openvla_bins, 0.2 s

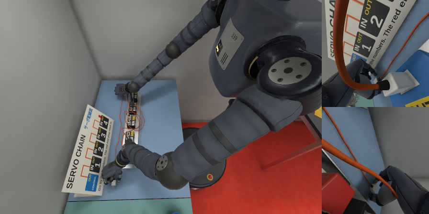R -275 -99 1087, -6 2 100, -100 4 -6, 17, tips 15 24 124, 15 69 126, 7 44 74, -10 40 66, -22 39 59. L -237 367 748, 2 92 40, 100 -5 7, 17, tips 15 -24 124, 15 -70 125, 7 -43 74, -10 -40 66, -21 -39 59. Base. Camera 1560, 2 -59 -81

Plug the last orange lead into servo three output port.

128 128 128 128 128 128 43 128 130 128 128 125 128 128 128 128 128 128 128 128 128 128 128 128 128 128 128 128 44 128 126 128 128 130 128 128 128 128 128 128 128 128 128 128 128 128 128
